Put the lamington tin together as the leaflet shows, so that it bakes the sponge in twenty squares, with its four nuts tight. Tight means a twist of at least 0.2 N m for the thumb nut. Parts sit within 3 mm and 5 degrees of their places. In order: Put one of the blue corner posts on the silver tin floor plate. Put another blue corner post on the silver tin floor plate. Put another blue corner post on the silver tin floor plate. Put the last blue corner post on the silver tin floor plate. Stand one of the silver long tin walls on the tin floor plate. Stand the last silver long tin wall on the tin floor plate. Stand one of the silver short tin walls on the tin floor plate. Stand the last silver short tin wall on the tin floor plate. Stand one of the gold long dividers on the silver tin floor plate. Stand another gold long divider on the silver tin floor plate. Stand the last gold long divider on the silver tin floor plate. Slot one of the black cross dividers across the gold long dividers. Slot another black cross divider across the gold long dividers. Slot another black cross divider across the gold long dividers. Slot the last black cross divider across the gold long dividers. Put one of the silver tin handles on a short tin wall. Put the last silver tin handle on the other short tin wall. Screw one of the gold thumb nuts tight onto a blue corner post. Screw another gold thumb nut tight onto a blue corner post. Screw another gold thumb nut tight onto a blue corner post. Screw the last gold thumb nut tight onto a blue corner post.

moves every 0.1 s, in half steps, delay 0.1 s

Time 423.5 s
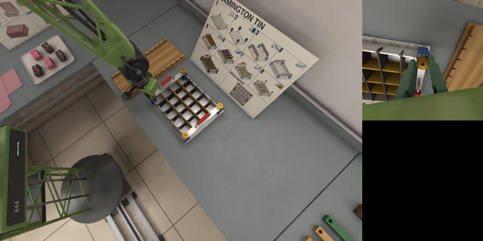C571 R452660331500600500417500556024e419488307

R500502500500582500500
R500502500500582500500
R500502500500582500500
R500502500500582500500
R501502502500582500500
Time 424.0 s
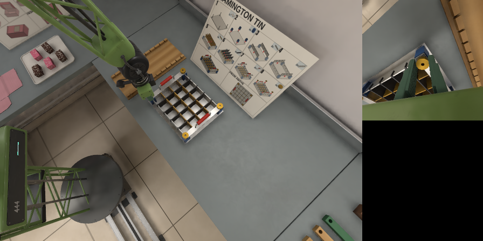C571 R452660331500600500478500598024e419488307

R501502502500582500500
R501502502500584500500
R501502502500584500500
R501502502500584500500
R501502502500584500500
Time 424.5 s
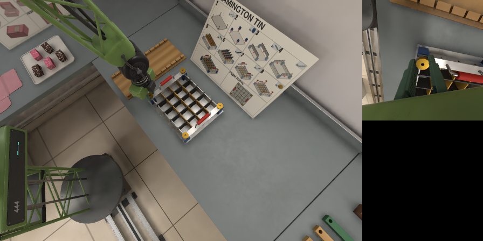C571 R452660331500600500552500585024e419488307

R501502502500584500500
R501502502500584500500
R501502502500584500500
R501502502500584500500
R501502502500586500500
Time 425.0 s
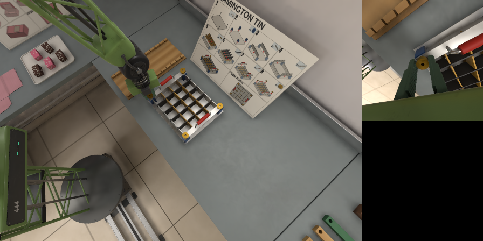C571 R452660332500600500597500524024e419488308

R501502502500586500500
R501502502500584500500
R501502502500578500500
R501502502500570500500
R501502502500550500500
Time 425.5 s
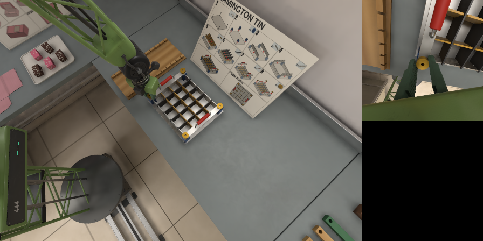C571 R452660331500600500587500451024e420488307

R501502502500524500500
hold
hold
R501498502
R501496502
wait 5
R501496502500500500515
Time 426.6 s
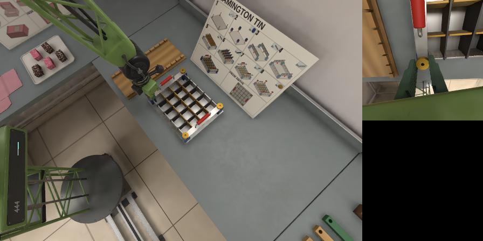C571 R452660331500600499578500438024e420488307

R501496502500500500507
hold
hold
R499502498500492500500
R499504498500476500500
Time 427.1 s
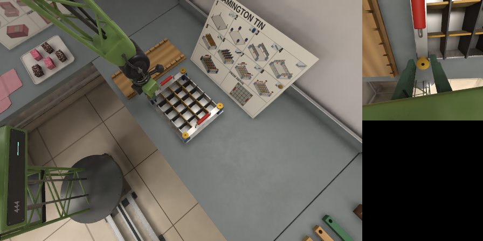C571 R452659332500600499578500438032e419488307

R499504498500456500500
R500504500500436500500
R500500500500422500500
R500500500500416500500
R500500500500416500500
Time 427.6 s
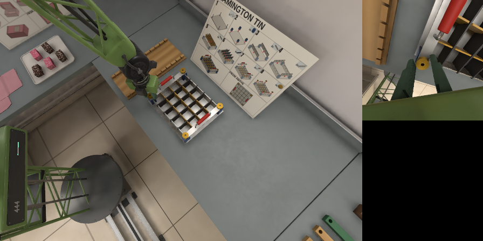C571 R452660331500600499600500494032e420488308

R500500500500418500500
R500500500500418500500
R500500500500418500500
R500500500501418502500
R500500500501418502500
